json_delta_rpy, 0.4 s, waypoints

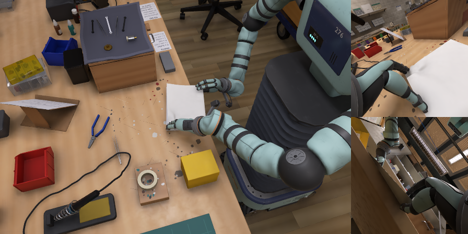R 394 -192 754, 100 -2 -6, 6 25 97, 18, tips 13 23 105, 18 53 105, 4 54 105. L 509 -33 763, -8 -40 -91, -95 31 -5, 81, tips 12 10 103, 18 -89 104, 4 -90 105. Camera 669 472 1602, -14 -55 -83, -96 27 -1

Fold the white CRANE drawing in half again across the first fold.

{"right": {"position": {"x": 6.4, "y": 0.3, "z": -1.5}, "rotation": {"roll": -0.1, "pitch": 0.3, "yaw": -0.1}, "grip": 0.19, "thumb": {"thumb_x": 0.2, "thumb_y": 2.0, "thumb_z": -0.3}, "index": {"index_x": 0.0, "index_y": 0.0, "index_z": -0.1}, "middle": {"middle_x": 0.0, "middle_y": -1.0, "middle_z": 0.0}}, "left": {"position": {"x": -0.5, "y": -0.2, "z": -2.7}, "rotation": {"roll": 0.1, "pitch": 0.1, "yaw": 0.0}, "thumb": {"thumb_x": 0.1, "thumb_y": -0.1, "thumb_z": 0.0}, "index": {"index_x": 0.1, "index_y": 0.3, "index_z": 0.1}, "middle": {"middle_x": -0.1, "middle_y": 0.1, "middle_z": 0.1}}}
